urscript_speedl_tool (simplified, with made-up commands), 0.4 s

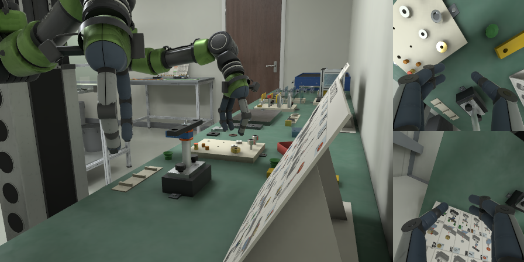R -113 101 422, 0 100 0, -12 0 99, 38, tips 0 -28 145, 12 27 147, -12 27 147. L 104 201 895, -3 100 -1, 44 1 -90, 48, tips 0 32 146, 12 -33 147, -12 -32 147. Base. Camera 313, -1 23 97, 100 3 0

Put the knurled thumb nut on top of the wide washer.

right: speedl(in_tool([0.000, 0.000, 0.000, 0.00, 0.00, 0.00]), a=5)
right: rq_move(178)
right: set_thumb([0.000, 0.000, 0.000])
right: set_index([0.000, 0.000, 0.000])
right: set_middle([0.000, 0.000, 0.000])
left: speedl(in_tool([0.074, -0.071, 0.093, 0.03, 0.01, -0.73]), a=5)
left: rq_move(182)
left: set_thumb([0.000, -0.008, -0.001])
left: set_index([0.000, 0.005, -0.002])
left: set_middle([0.000, 0.006, -0.001])
set_base([0.000, 0.000, 0.000])
